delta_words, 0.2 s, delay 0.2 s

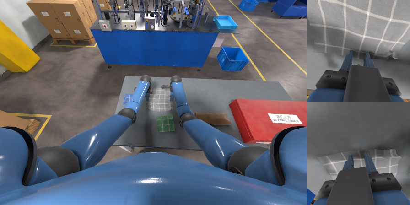R 160 764 524, 0 100 0, -4 0 -100, 35. L -55 766 529, 0 100 0, -4 0 -100, 35. Base. Head 0 58. Camera 1582, 0 85 53, 100 0 0

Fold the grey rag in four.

R down 2 near 1 L down 2 B500500500
